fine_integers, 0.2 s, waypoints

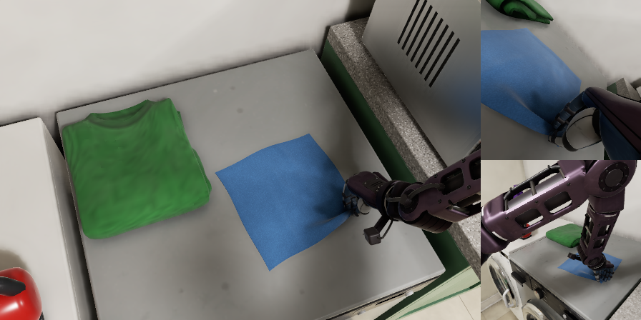R 274 -483 13, 0 0 -100, 78 -62 0, 2, tips 13 30 105, 17 44 105, 3 46 105, -11 42 103, -23 45 92. Camera 345 -57 781, 18 -48 -86, -91 -42 4
27366,-48323,1268,-28284,-13669,-15,227,1252,3012,10503,1749,4444,10541,343,4553,10509,-1061,4169,10276,-2317,4510,9199

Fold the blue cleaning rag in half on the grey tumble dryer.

27394,-48364,1024,-28266,-13662,7,0,1252,3712,10403,1749,3944,10441,343,4053,10509,-1056,3846,10167,-2317,4010,9199
